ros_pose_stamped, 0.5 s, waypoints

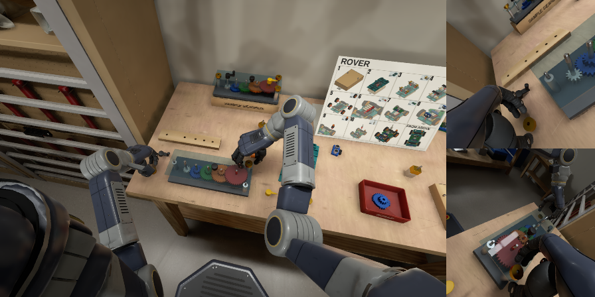R 476 7 82, 0 0 -100, -34 94 0, 34, tips 15 22 124, 23 71 125, 6 72 125, -10 40 66, -21 39 60. L 412 346 33, 0 0 -100, -100 1 0, 34, tips 15 -23 125, 24 -71 125, 6 -72 126, -10 -40 66, -21 -39 60. Base. Head 12 55. Camera 104 16 685, 56 12 -82, 21 -98 0
right_pose: {position: {x: 0.4758, y: 0.0072, z: 0.0824}, orientation: {x: -0.174, y: 0.985, z: -0.002, w: 0.001}}
right_gripper: {position: 0.0338}
right_thumb: {thumb_x: 0.0151, thumb_y: 0.0225, thumb_z: 0.1242}
right_index: {index_x: 0.0233, index_y: 0.0709, index_z: 0.1254}
right_middle: {middle_x: 0.0061, middle_y: 0.0716, middle_z: 0.1250}
right_ring: {ring_x: -0.0098, ring_y: 0.0398, ring_z: 0.0662}
right_little: {little_x: -0.0214, little_y: 0.0393, little_z: 0.0599}
left_pose: {position: {x: 0.4121, y: 0.3459, z: 0.0333}, orientation: {x: -0.705, y: 0.709, z: 0.001, w: 0.002}}
left_gripper: {position: 0.0337}
left_thumb: {thumb_x: 0.0150, thumb_y: -0.0226, thumb_z: 0.1247}
left_index: {index_x: 0.0242, index_y: -0.0712, index_z: 0.1253}
left_middle: {middle_x: 0.0060, middle_y: -0.0715, middle_z: 0.1255}
left_ring: {ring_x: -0.0096, ring_y: -0.0400, ring_z: 0.0657}
left_little: {little_x: -0.0214, little_y: -0.0386, little_z: 0.0599}
base: {forward: 0.0000, left: 0.0000, turn_left: 0.000}
head: {pan: 0.209, tilt: 0.961}

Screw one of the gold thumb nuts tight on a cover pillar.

right_pose: {position: {x: 0.4760, y: 0.0072, z: 0.0822}, orientation: {x: -0.171, y: 0.985, z: -0.002, w: 0.001}}
right_gripper: {position: 0.0220}
right_thumb: {thumb_x: 0.0151, thumb_y: 0.0287, thumb_z: 0.1243}
right_index: {index_x: 0.0233, index_y: 0.0636, index_z: 0.1254}
right_middle: {middle_x: 0.0061, middle_y: 0.0631, middle_z: 0.1250}
right_ring: {ring_x: -0.0098, ring_y: 0.0399, ring_z: 0.0663}
right_little: {little_x: -0.0213, little_y: 0.0393, little_z: 0.0599}
left_pose: {position: {x: 0.4121, y: 0.3456, z: 0.0332}, orientation: {x: -0.705, y: 0.710, z: 0.001, w: 0.002}}
left_gripper: {position: 0.0339}
left_thumb: {thumb_x: 0.0151, thumb_y: -0.0227, thumb_z: 0.1247}
left_index: {index_x: 0.0242, index_y: -0.0713, index_z: 0.1253}
left_middle: {middle_x: 0.0060, middle_y: -0.0713, middle_z: 0.1257}
left_ring: {ring_x: -0.0096, ring_y: -0.0400, ring_z: 0.0658}
left_little: {little_x: -0.0213, little_y: -0.0386, little_z: 0.0600}
base: {forward: 0.0001, left: 0.0000, turn_left: 0.000}
head: {pan: 0.208, tilt: 0.959}
